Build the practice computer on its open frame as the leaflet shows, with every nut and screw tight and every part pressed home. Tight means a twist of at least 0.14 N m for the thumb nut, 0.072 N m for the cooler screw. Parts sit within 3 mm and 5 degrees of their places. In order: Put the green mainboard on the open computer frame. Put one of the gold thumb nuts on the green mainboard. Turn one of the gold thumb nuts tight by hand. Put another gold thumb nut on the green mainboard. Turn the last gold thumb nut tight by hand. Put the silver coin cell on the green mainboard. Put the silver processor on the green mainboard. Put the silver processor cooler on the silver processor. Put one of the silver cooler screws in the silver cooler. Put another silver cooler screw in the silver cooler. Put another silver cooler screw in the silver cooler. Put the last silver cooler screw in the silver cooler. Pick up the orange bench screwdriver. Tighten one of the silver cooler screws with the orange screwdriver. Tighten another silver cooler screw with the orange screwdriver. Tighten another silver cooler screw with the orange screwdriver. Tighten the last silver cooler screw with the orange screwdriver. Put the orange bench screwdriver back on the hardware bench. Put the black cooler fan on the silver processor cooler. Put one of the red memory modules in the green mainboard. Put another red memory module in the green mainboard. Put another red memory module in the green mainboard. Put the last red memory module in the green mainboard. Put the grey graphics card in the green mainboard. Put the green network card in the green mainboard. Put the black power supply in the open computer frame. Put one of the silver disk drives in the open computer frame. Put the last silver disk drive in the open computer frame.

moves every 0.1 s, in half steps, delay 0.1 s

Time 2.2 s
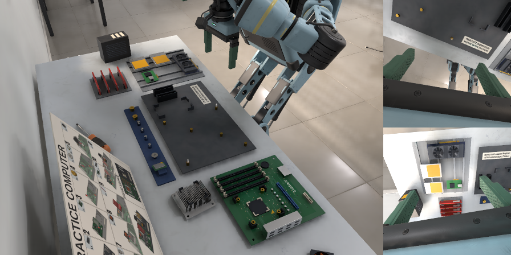C542 R479609551500600500554500416110e452589614 L514629468500600500446500584110e580608446

hold
B500501500
B501503499
B503507498
B505511497
B506514497
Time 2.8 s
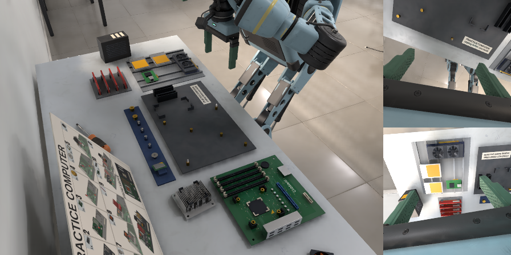C542 R479609550500600500554500416110e453589612 L514629467500600500446500584110e579608443

B507517496
B508520495
B509523494
B510525493
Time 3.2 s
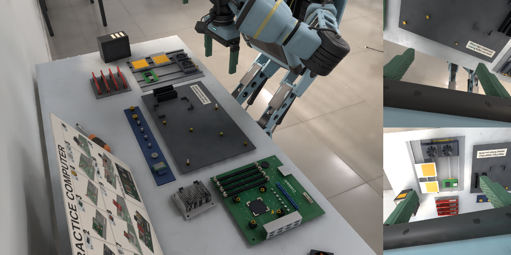C542 R480609542500600500553500415110e455589605 L514629459500600500447500585110e579608434

B511528493
B512531493
B513533492
B513534491
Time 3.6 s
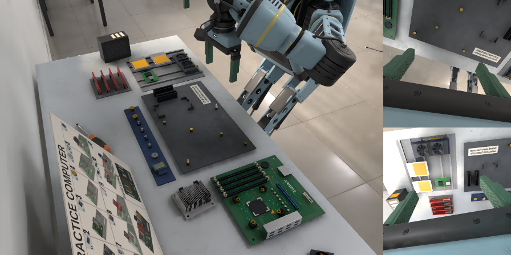C542 R481609531500600500551500414110e458589594 L514629447500600500449500586110e578608420

B514535491
B515536491
B515537490
B515538490
